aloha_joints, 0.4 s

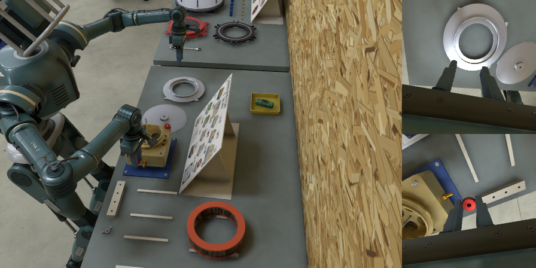R joints 83 47 -84 114 -94 94 -102, 408 -173 963, -1 -1 -100, -18 -98 1, 24. L joints 57 70 -45 80 87 -100 8, 456 472 973, 0 -17 -98, 2 -98 17, 43. Torso joints 406. Base. Camera 769 -1126 2019, -10 72 -68, 99 12 -1
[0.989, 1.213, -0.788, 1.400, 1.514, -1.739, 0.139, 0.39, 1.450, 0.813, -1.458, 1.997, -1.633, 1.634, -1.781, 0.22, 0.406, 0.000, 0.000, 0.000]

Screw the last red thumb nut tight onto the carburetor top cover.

[0.989, 1.214, -0.788, 1.399, 1.515, -1.738, 0.139, 0.39, 1.470, 0.707, -1.457, 1.898, -1.631, 1.646, -2.090, 0.00, 0.406, 0.000, 0.000, 0.000]
